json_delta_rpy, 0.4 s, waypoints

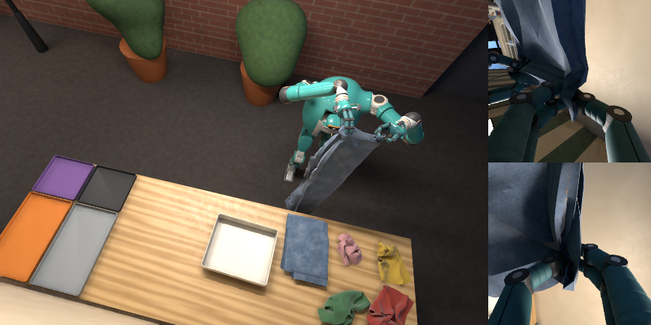R 558 -75 1517, 95 25 -18, 19 0 98, 2, tips 0 -11 144, 12 8 148, -12 9 148. L 559 70 1518, 69 -72 7, 72 69 7, 0, tips 0 7 144, 12 -8 146, -12 -5 146. Base. Camera 1358 -437 2483, -48 -5 -87, -21 98 5

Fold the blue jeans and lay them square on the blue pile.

{"right": {"position": {"x": 36.2, "y": 3.3, "z": -75.5}, "rotation": {"roll": 0.2, "pitch": 10.9, "yaw": -0.2}, "grip": 0.00, "thumb": {"thumb_x": 0.0, "thumb_y": 24.0, "thumb_z": -12.7}, "index": {"index_x": 0.0, "index_y": -23.1, "index_z": -12.7}, "middle": {"middle_x": 0.0, "middle_y": -23.5, "middle_z": -12.7}}, "left": {"position": {"x": 37.7, "y": 6.3, "z": -76.9}, "rotation": {"roll": -0.1, "pitch": 8.2, "yaw": 0.1}, "thumb": {"thumb_x": 0.0, "thumb_y": -22.1, "thumb_z": -13.0}, "index": {"index_x": 0.0, "index_y": 18.1, "index_z": -9.2}, "middle": {"middle_x": 0.0, "middle_y": 18.9, "middle_z": -10.3}}, "base": {"forward": 0.0, "left": -0.2, "turn_left": 0.0}}
